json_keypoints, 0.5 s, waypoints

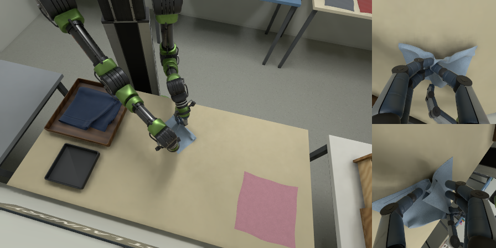R 481 199 41, -65 -6 -76, -68 -39 62, 44, tips 0 -31 146, 12 30 146, -12 30 146. L 413 262 72, 4 -7 -100, 86 51 0, 0, tips 0 4 143, 12 -8 144, -12 -7 146. Base. Camera 922 214 1016, -46 7 -88, 9 100 3
{"right": {"points": [558.9, 205.8, 131.5, 502.5, 211.7, 21.1, 458.9, 186.5, 60.4], "thumb": [0.0, -31.3, 145.6], "index": [11.5, 29.8, 146.3], "middle": [-11.5, 29.6, 146.3]}, "left": {"points": [408.5, 270.8, 191.8, 422.1, 267.3, 72.2, 404.8, 257.2, 72.3], "thumb": [0.0, 3.5, 143.5], "index": [11.5, -8.5, 143.8], "middle": [-11.5, -6.5, 146.1]}, "base": [0.0, 0.0, 0.000]}

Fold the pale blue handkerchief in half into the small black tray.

{"right": {"points": [558.2, 205.3, 130.5, 500.2, 211.8, 20.9, 457.2, 186.7, 60.7], "thumb": [0.0, -31.4, 145.5], "index": [11.5, 29.9, 146.2], "middle": [-11.5, 29.7, 146.3]}, "left": {"points": [408.5, 270.8, 195.8, 422.1, 267.3, 76.2, 404.8, 257.2, 76.3], "thumb": [0.0, -19.5, 128.2], "index": [11.5, 4.5, 138.2], "middle": [-11.5, 15.3, 135.2]}, "base": [0.1, -0.5, 0.001]}
